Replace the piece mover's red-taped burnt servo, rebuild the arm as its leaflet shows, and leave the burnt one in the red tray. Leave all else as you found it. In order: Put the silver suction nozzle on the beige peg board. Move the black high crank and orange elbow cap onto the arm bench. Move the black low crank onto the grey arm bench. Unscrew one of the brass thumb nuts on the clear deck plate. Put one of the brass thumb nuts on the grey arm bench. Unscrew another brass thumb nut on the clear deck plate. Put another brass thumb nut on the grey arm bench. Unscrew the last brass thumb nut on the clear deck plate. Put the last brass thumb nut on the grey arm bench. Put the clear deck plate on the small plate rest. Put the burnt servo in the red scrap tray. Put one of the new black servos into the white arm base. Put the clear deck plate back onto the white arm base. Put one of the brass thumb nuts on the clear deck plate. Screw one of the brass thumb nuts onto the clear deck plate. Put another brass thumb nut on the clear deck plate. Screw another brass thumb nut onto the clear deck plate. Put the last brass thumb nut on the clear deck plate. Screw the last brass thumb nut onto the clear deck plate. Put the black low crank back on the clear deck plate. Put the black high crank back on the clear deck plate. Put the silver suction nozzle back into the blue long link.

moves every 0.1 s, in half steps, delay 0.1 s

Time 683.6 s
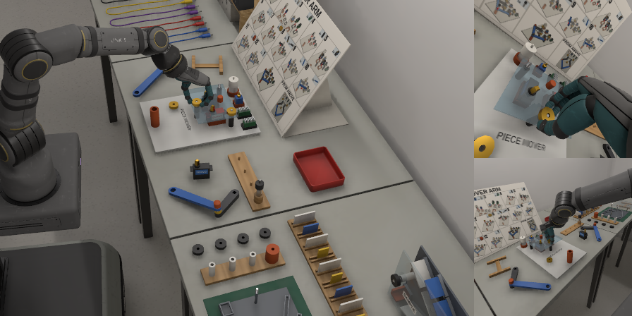C544 R477765573500600500600500508019t513521604i517553605m503552605e391697522

R500498500500428500500t498513497m501494498
R500498500500428498500t498514496i500492498
R500498500502428500500t499516495i500491497m501493497
R500500500502428500500t499512497i500494499m500494498
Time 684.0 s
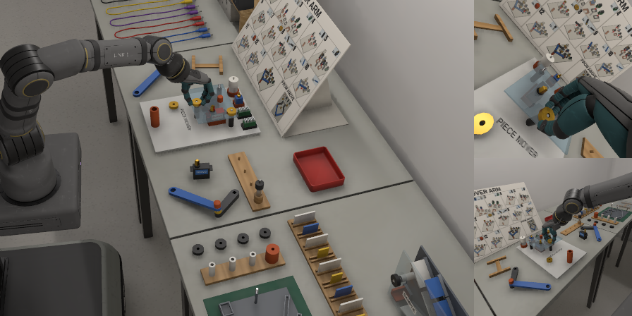C544 R477765573500600500592500540019t512522604i517553605m503552606e394699513

R500500500502428500500t499511498i500495499
R500500500500428500500
R500500500500428500500t499511497e568584432
R500500500500428500500
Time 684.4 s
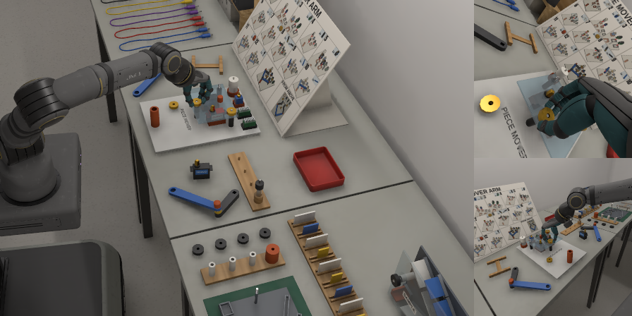C544 R477765573500600500571500571019t512521605i518553605m503552606e403708499

R500500500500428500500t500512496i500494498m501494497
R500500500500428500500t500511497i500495498
R500500500500428500500t500512497
R500498500500428500500
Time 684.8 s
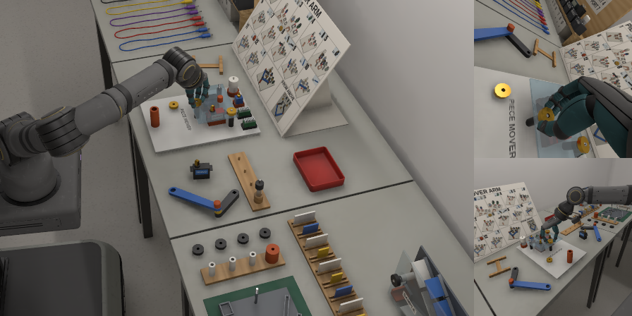C544 R477765573500600500539500592019t512521604i518553605m503551605e413721492

R500498500500428500500t499511497
R500500500500428500500t499513497i499494499
R500500500500428500500t500515496i499493498m501494497
R500500500500428500500t500516495i499492497m501493497e550544544
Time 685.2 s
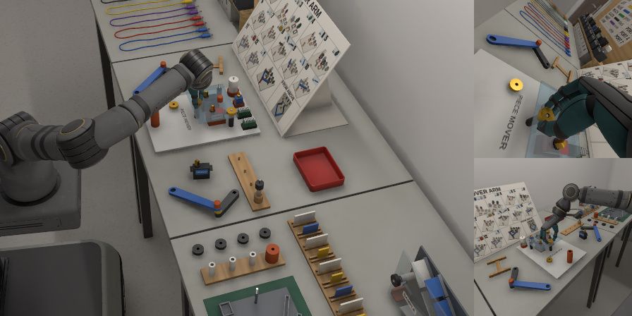C544 R476765573500600500497500600019t512521604i518553605m503551605e423732495

R500500500500430500500i499492497
R500500500498436500500
R500498500498454500500t500516496
hold
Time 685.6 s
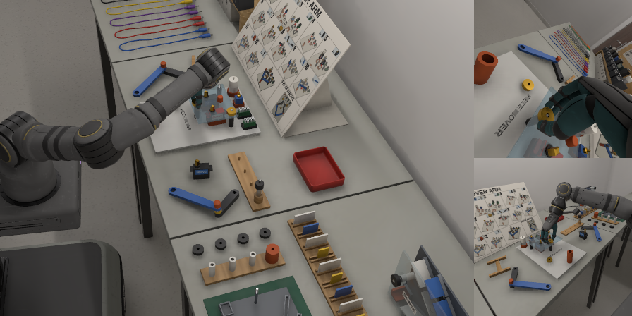C544 R476765573500600501467500594018t513521604i518553605m504551605e428736500

hold
R500500500500496500500
Rt499515496i500493498
Rt499511497i500496499m500495498
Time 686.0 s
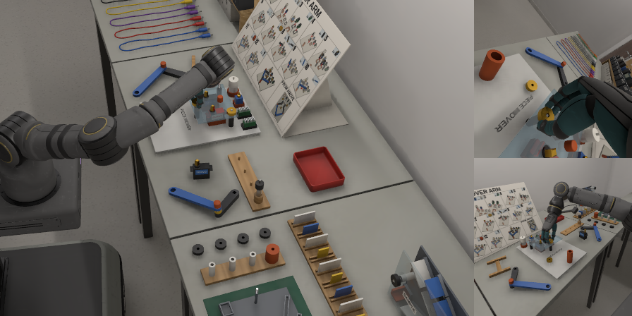C544 R476765573500600500459500591018t513521604i518553605m504551605e430737503

Rt499510497
Rt500504499i499498499m500498499
Rt500500501i499500500m500501500
Rt500499500i500501500
Rt500499500i500502500m500502500
Rt500498499i500503500m500503500
Rt500496500i500505500m500506500
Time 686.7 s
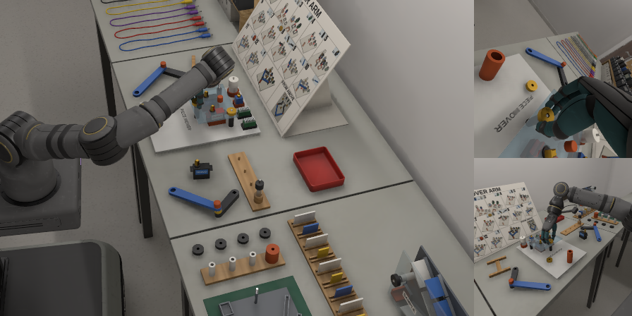C544 R476765573500600500459500591023t513519605i518555605m504553605e430737503

Rt500494500i500508500m500511500
Rt500496500m500509500
Rt500499500
R500498500
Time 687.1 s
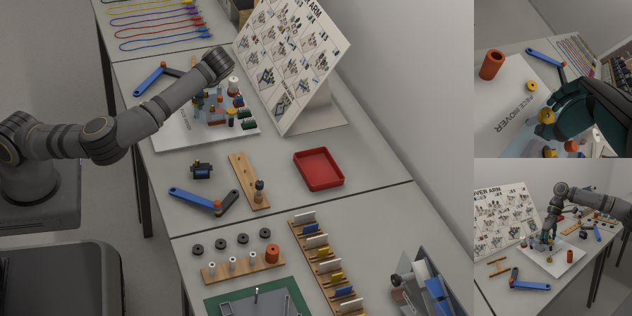C544 R476765573500600500459500591036t513514604i518562605m504563605e430737503

R500492498
R500484498500502500500
R500478498500514500500
R502476498500530500500
